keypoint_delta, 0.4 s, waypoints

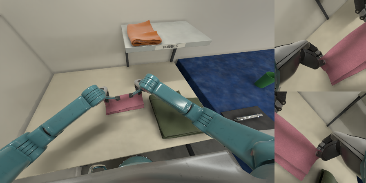R 8 504 384, 0 100 2, -28 -2 96, 2, tips 16 40 123, 21 56 124, 4 58 124. L -182 505 329, 0 100 2, 28 2 -96, 6, tips 17 -39 123, 21 -60 125, 4 -60 125. Base. Head -8 52. Camera 569, 0 79 61, 100 0 0

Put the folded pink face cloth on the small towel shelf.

R526416454485497557489489548t501511496i500490496m500496498 L522416461486497559495488547t500486495i500511496m500505498
